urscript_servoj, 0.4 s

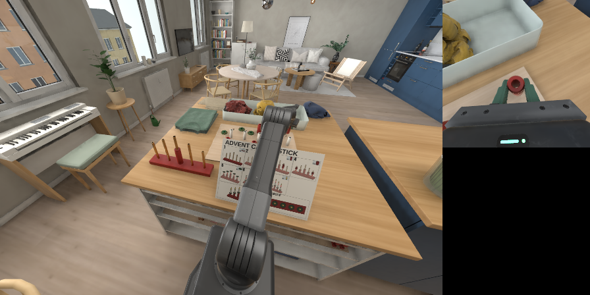R joints 8 71 33 -16 36 -156, 917 -221 99, 62 -25 -74, -38 -93 0, 32. Torso joints 455. Base. Head 15 40. Camera -85 21 666, 74 19 -65, 25 -97 0
servoj([0.1393, 1.2385, 0.5705, -0.2813, 0.6342, -2.7245])
rq_move(181)
set_torso([0.455])
set_base([0.000, 0.000, 0.0000])
set_head([0.2562, 0.6999])

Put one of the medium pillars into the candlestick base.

servoj([0.1378, 1.2295, 0.5683, -0.2781, 0.6465, -2.7280])
rq_move(197)
set_base([0.000, 0.000, -0.0001])
set_head([0.2532, 0.6995])
